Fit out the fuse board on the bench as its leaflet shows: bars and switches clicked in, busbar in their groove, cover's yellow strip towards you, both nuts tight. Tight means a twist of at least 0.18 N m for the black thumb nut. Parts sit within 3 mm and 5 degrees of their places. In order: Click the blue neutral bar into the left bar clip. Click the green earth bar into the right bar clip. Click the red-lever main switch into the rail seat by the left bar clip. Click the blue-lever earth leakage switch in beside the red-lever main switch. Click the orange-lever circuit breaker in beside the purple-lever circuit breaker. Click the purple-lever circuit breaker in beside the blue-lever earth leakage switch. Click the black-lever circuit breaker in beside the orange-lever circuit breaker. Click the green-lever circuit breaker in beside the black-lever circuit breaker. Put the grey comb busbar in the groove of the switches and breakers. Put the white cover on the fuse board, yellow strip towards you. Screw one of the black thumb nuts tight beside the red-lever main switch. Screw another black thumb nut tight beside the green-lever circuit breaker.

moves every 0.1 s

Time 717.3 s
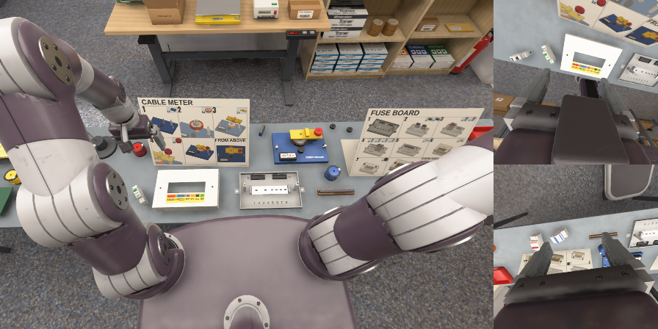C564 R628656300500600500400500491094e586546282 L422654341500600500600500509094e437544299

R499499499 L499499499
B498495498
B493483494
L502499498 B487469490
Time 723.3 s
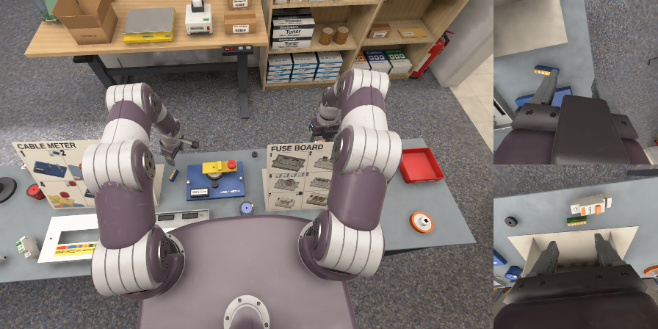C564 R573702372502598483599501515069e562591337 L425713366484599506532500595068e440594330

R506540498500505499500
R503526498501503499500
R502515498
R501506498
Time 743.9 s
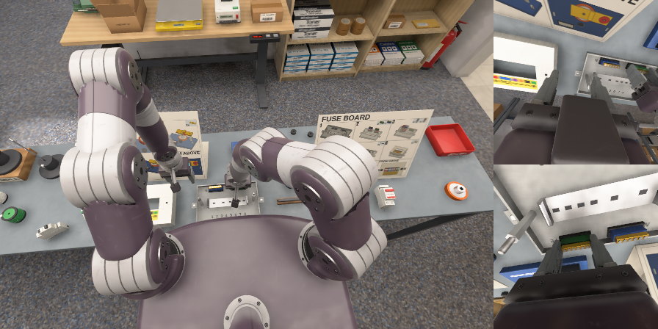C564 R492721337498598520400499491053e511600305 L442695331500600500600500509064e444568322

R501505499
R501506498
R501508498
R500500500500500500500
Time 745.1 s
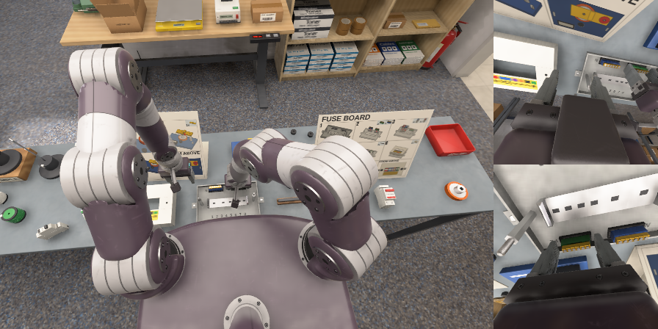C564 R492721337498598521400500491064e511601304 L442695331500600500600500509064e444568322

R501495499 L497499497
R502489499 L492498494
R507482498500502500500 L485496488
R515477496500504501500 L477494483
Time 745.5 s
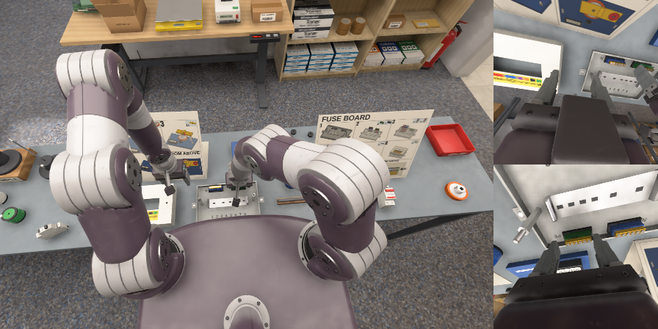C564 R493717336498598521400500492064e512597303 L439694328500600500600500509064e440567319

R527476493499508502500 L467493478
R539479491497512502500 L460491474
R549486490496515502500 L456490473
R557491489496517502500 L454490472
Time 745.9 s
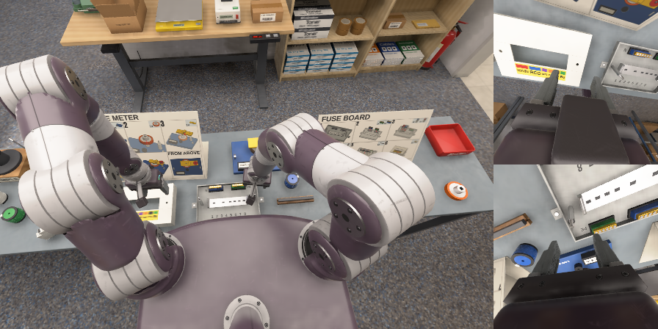C564 R512708333497598517401495511064e523587303 L419690317501600500600499509064e425564310

R547496491497514501500 L465492478
R532498493498510500500 L480495486
R523499494499507500500 L488497491
R521499495499506500500 L490497493
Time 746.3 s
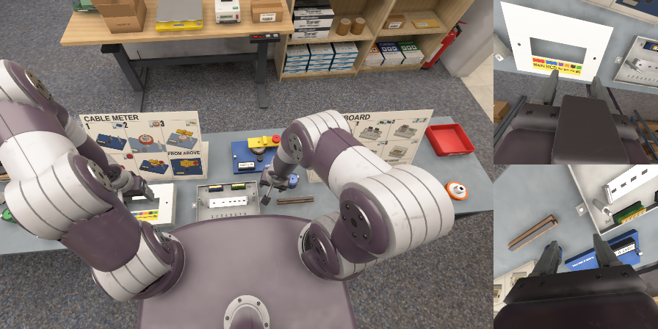C564 R525707331498599515403494525064e533584303 L410688311500600500600500509064e416562304

R520499495499506500500 L490497494
R520498496499506500500 L490497493
R516499496499505500500 L492498494
R509500497
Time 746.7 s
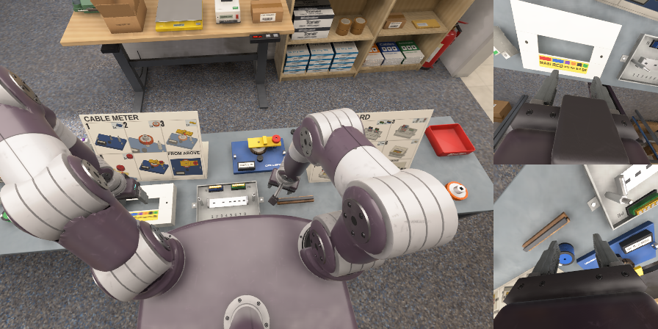C564 R532707329498599513406494533064e537583304 L406688309500600500600500509064e412561302

hold
hold
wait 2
R502499499501501500503 L500499499
R521497495499506501500 L497498497
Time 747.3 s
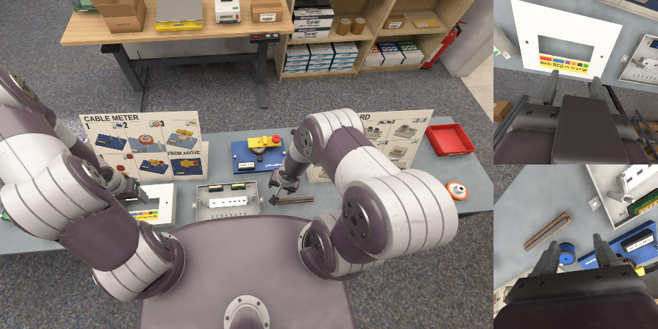C564 R533707329499599513406494533067e538583303 L406688309500600500600500509064e412561302

R529496493498509501496 L493497494
R517498496 L495497494
R505499498
R501499499
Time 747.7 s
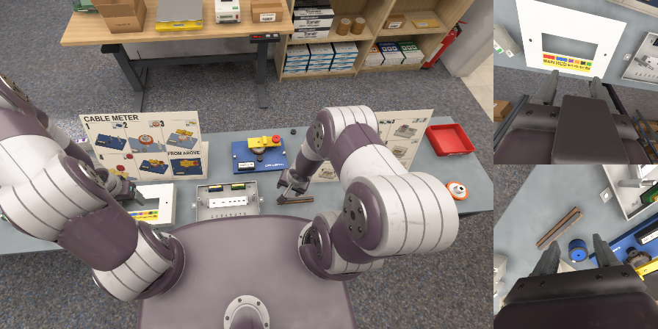C564 R540706328498599511409494541063e543581305 L404687307500600500600500509064e410560301

hold
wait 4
R501500499
hold
hold
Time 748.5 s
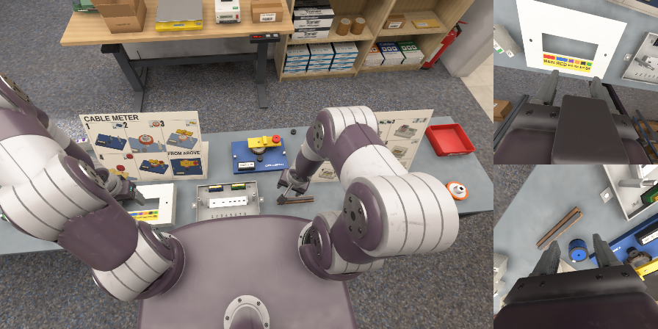C564 R541706328499599511409494541063e543581304 L404687307500600500600500509064e410560301

R509499498498502498496
R518498498495505495500
R531497498494509495500
R543495497493513496500
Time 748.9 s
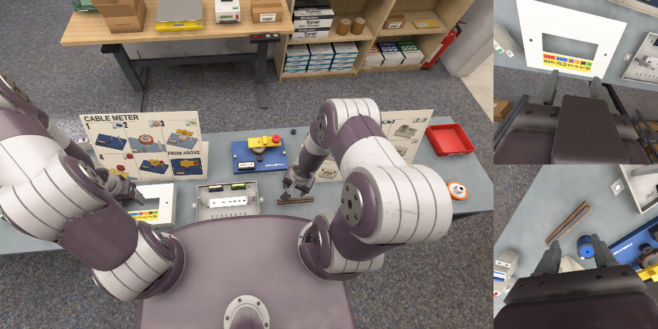C564 R548705327504600506412501547059e546580309 L404687307500600500600500509064e410560301

R553494497492517497500
R560493496492519499500
R562493496494520501500
R564492497496521502500
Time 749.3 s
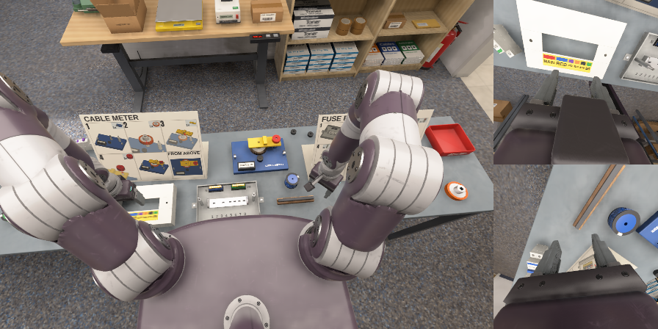C564 R572703326504600494428508569059e566576320 L404687307500600500600500509064e410560300

R563492498499520501500
R562492498501520500500 L500499499
R562491499502520500500
R563492500502520500500
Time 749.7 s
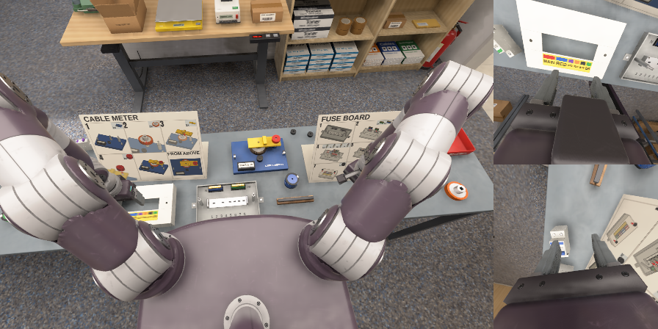C564 R598700325499600493452506587059e591574319 L404687307500600500600500509064e410560300

R563492502503520499500
R562492502503519498500
R560494501503519498500
R555498500503517498500
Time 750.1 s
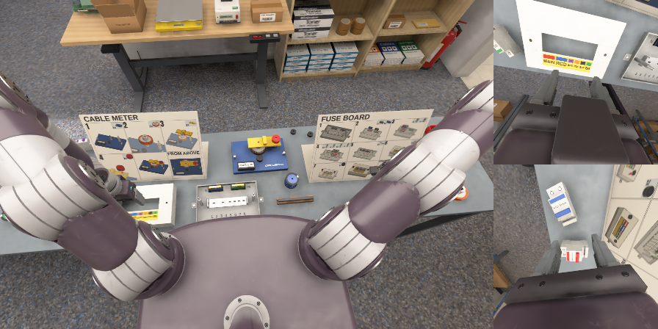C564 R624697327498600498479502598059e603576310 L404687307500600500600500509064e410560301

R544503500503514498500
R532507500502510498500
R518509500501505499500
R507508500500502499500
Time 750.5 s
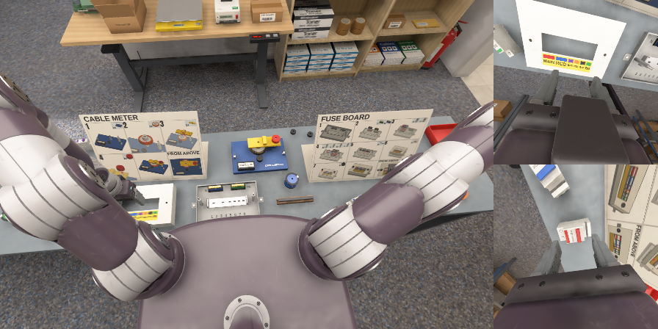C564 R639700327499600500494500600059e609583306 L404687307500600500600500509064e409560301

R502504500
hold
R499499499
hold
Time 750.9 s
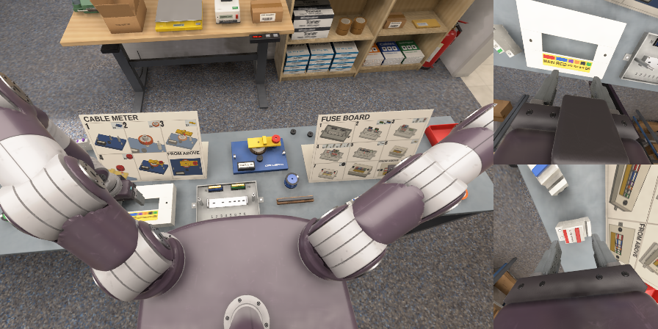C564 R639701327500600500494500600059e609585307 L404687307500600500600500509064e410560301

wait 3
R499498499
hold
R499499499
hold
hold
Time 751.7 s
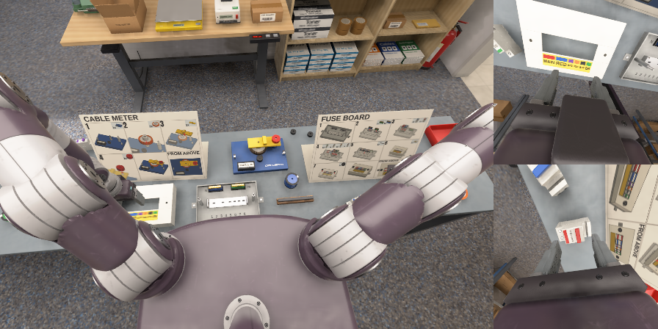C564 R639701327500600500494500600059e609584307 L404687307500600500600500509064e410560301

R499506499
R499513498
R499517497
R499516497
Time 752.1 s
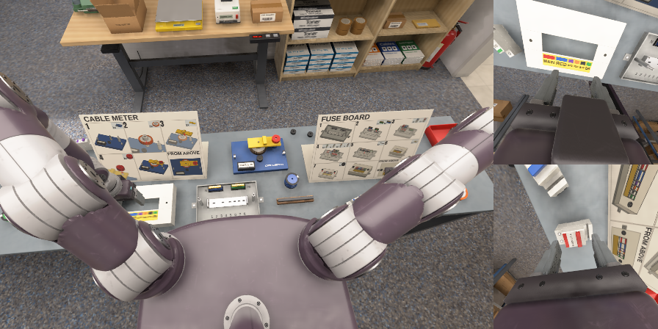C564 R639706327500600500494500600059e610589307 L404687307500600500600500509064e410560301

R499515498
R500512499
R499509499
R499506499
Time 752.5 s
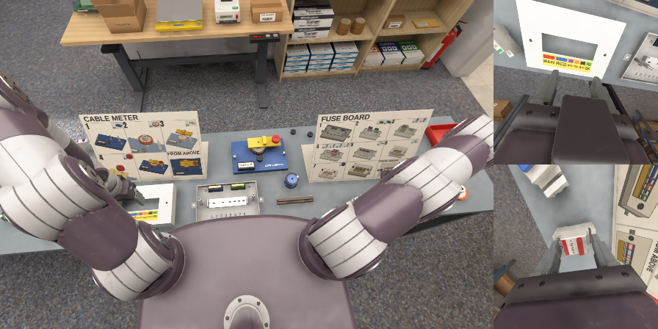C564 R639712326500600500494500600059e611594308 L404687307500600500600500509064e409560301

hold
hold
R500499499500500499460
R500499499500500500460
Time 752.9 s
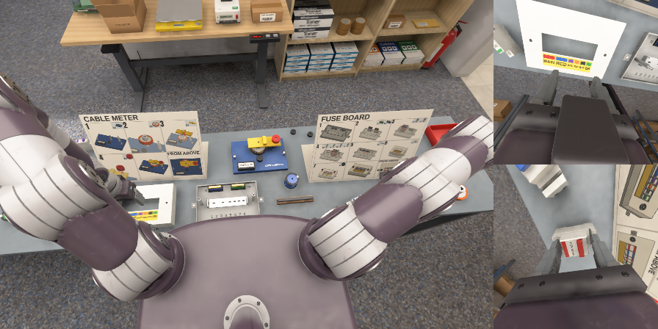C564 R639713326500600500494500600045e611595308 L404687307500600500600500509064e410560301

R499499499500500500460
R499499499500500500490
R499499499500500500490
R499499499500500500490
hold
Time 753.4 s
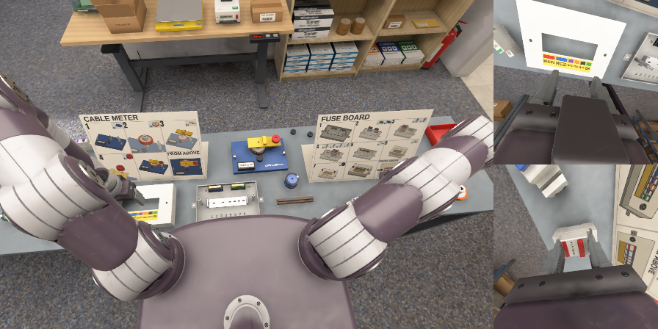C564 R639713326500600500494500600044e611595308 L404687307500600500600500509064e410560301

hold
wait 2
R500491499
R500482499
R500469500
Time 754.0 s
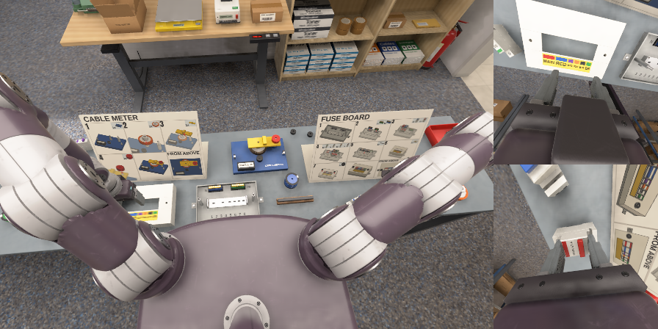C564 R639709326500600500494500600044e610591307 L404687307500600500600500509064e409560301

R498458499
R494453500500498500500
R489453501500494500500
R477460503500487500500
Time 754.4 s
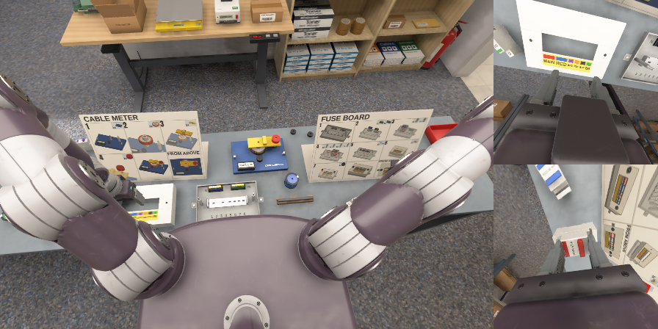C564 R635689327501600501488500599044e605575306 L404687307500600500600500509064e409560301

R463471505500481501500
R451483507500475501500
R443492508499470501500
R440498507499467500500
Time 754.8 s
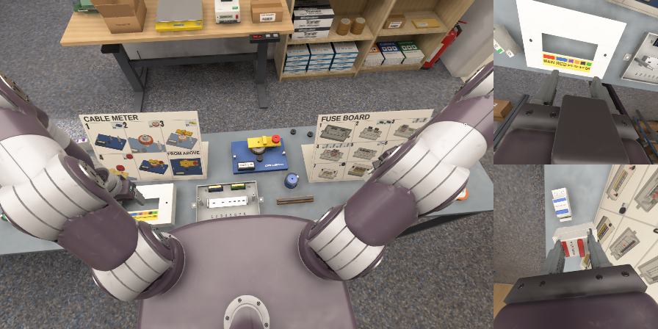C564 R617683330501600500456500590044e594563309 L404687307500600500600500509064e410560301

R439499507500466501500
R438499507500466501500
R438499506500466501500
R437499505500466501500
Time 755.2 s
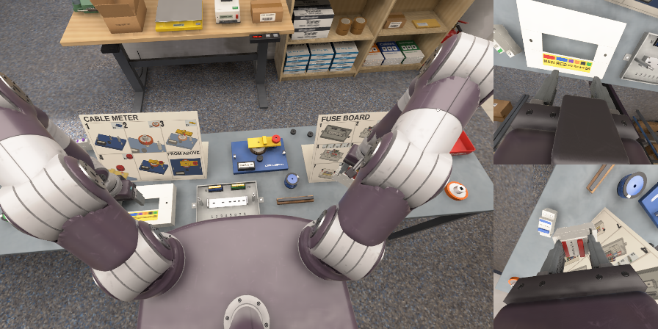C564 R587684333501600500414501551044e580559316 L404687307500600500600500509064e410560301

R437499505500466501500
R439499506500466501500
R440499507500466501500
R438500507500466500500
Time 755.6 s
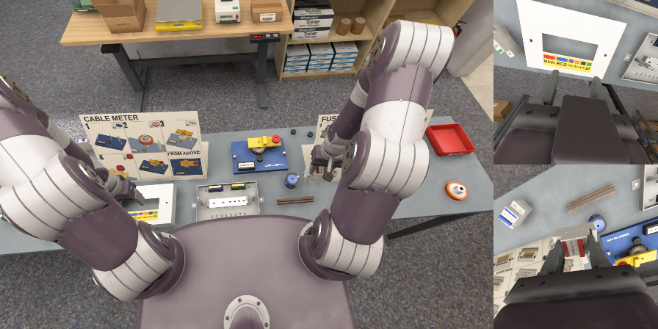C564 R564684336501600500400500510044e561558322 L404687307500600500600500509064e410560300

R438501504500466500500e450501511
R439499500500466501500e450500506
R440498495500467501500e450499501
R439499489500467501500
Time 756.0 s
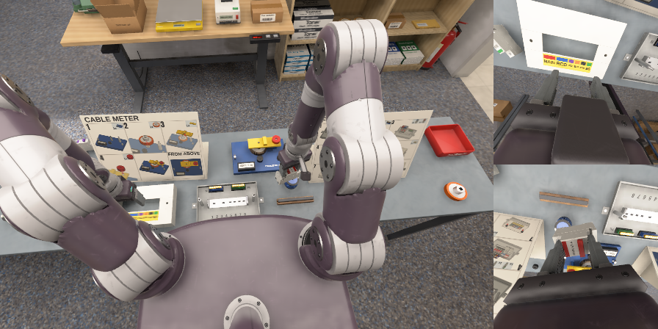C564 R535684336500600500411501455044e539558324 L404688307500600500600500509064e410561300

R440500486500467500500
R440500484500466500500
R441501483500466501500
R442502482500467501500
